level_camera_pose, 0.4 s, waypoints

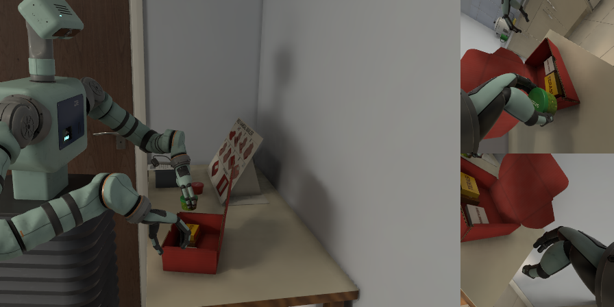R -124 472 814, 20 98 -1, 92 -19 35, 40, tips 12 13 104, 18 66 105, 3 65 105. L -120 500 1146, 19 98 9, -36 -1 93, 45, tips 13 -10 104, 18 -67 105, 3 -68 105. Base. Camera 610, 1 28 96, 100 -3 0
R469618453520598499592481535040t500500500i500500500m500500500 L470625536519598509464499593045t500500500i500500500m500500500 B500500500

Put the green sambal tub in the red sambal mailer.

L485625502521598502491500600030t501479496i499514498m501509498
